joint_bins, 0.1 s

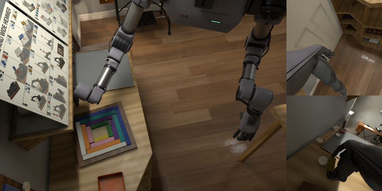R joints -1 23 74 -10 -94 146, 316 -562 867, 17 -19 -97, -81 -59 -3, 29, tips 15 15 124, 23 75 125, 5 44 65, -12 41 58, -27 39 53. L joints -32 9 126 6 -80 6, 223 299 915, -38 0 -92, -92 -1 38, 96, tips 15 12 123, 26 -105 124, 5 -106 125, -16 -106 122, -40 -102 103. Torso joints 705. Base. Camera 823 38 1881, -53 -20 -82, -33 95 -3

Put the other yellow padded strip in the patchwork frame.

136 119 123 119 125 129 38 128 128 128 128 128 128 128 128 128 128 128 128 128 128 128 128 128 128 128 128 128 255 128 128 128 128 128 128 128 128 128 128 128 128 128 128 128 128 128 128 128
